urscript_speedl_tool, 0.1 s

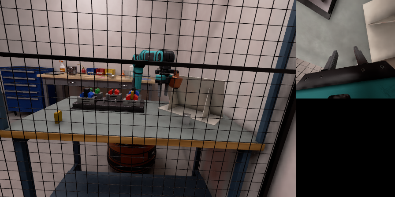R 104 197 885, -1 100 0, 73 0 69, 50. Base. Camera 346, 1 25 97, 100 -6 0

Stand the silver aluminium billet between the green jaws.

speedl(in_tool([-0.241, 0.022, 0.027, 0.02, 0.00, -0.59]), a=5)
rq_move(140)
set_base([0.000, 0.000, 0.00])
